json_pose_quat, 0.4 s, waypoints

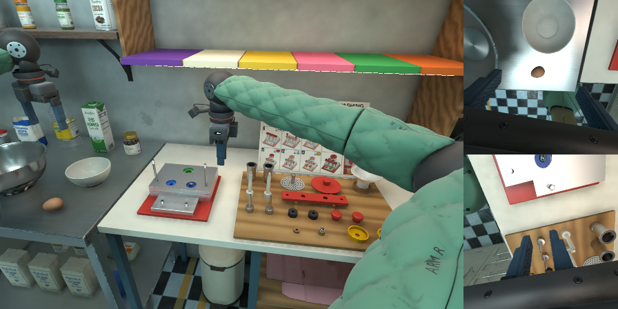R 786 -62 187, 0 0 -100, 98 19 0, 27. L 674 457 271, 0 0 -100, 0 -100 0, 110. Base. Camera 202 -290 551, 83 28 -49, 32 -95 1
{"right": {"position": [0.786, -0.062, 0.187], "rotation": [0.000, -0.636, -0.772, -0.002], "gripper": 0.027}, "left": {"position": [0.674, 0.457, 0.271], "rotation": [0.001, -1.000, 0.000, 0.001], "gripper": 0.110}, "base": [0.000, 0.000, 0.000]}

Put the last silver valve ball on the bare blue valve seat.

{"right": {"position": [0.772, -0.215, 0.166], "rotation": [0.000, -0.636, -0.772, 0.000], "gripper": 0.032}, "left": {"position": [0.674, 0.458, 0.270]}}
